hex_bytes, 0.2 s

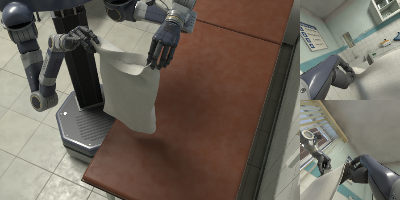R -177 785 763, 74 2 -67, 2 -100 -1, 0, tips 21 58 118, 21 72 125, 4 41 122, -12 52 121, -28 103 103. L 8 771 683, -34 78 -53, 21 61 76, 5, tips 13 -37 123, 22 -49 125, 4 -65 124, -13 -48 122, -27 -49 109. Camera 2073, 0 82 57, 100 0 0

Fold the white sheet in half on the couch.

6AC8E986E7CF7D3813FFF8008008008007FF7F480080080080080080080080080082765882984B80C7EEFEB7F881480B800800800800800800800800800800800800
